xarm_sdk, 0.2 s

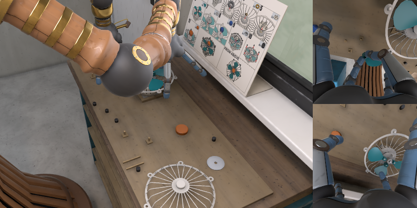R 649 -66 151, -3 0 -100, 35 94 -1, 161, tips 0 -93 179, 146 0 157, 0 88 179, -146 0 158. L 504 169 118, -3 5 -100, 85 -53 -5, 8, tips 0 14 179, 122 0 174, 0 -13 179, -122 0 174. Base. Camera 230 -881 819, 33 68 -65, 90 -43 0
right.set_servo_cartesian([649.1, -66.0, 151.1, -179.2, -1.6, 159.3])
right.set_gripper_position(702)
right.move_thumb(0.0, -92.8, 178.8)
right.move_index(146.2, 0.1, 157.5)
right.move_middle(0.4, 88.3, 178.7)
right.move_ring(-145.9, 0.0, 157.7)
left.set_servo_cartesian([504.2, 169.4, 117.9, -177.1, -1.8, 58.0])
left.set_gripper_position(35)
left.move_thumb(0.0, 14.4, 178.8)
left.move_index(121.9, 0.1, 173.9)
left.move_middle(-0.1, -13.3, 179.1)
left.move_ring(-121.8, 0.2, 173.9)
base.move(0.0, 0.0, 0.0)

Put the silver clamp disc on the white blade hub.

right.set_servo_cartesian([653.3, -121.7, 140.8, -178.7, -1.1, 143.6])
right.set_gripper_position(634)
right.move_thumb(0.0, -85.7, 178.8)
right.move_index(145.6, 0.1, 157.5)
right.move_middle(0.4, 76.3, 178.7)
right.move_ring(-145.2, 0.0, 157.7)
left.set_servo_cartesian([537.9, 124.4, 133.7, -176.9, 0.3, 38.2])
left.set_gripper_position(0)
left.move_thumb(0.0, 9.4, 176.1)
left.move_index(122.1, 0.1, 173.7)
left.move_middle(-0.1, -4.9, 175.2)
left.move_ring(-121.5, 0.2, 174.1)
base.move(0.0, -0.1, 0.0)
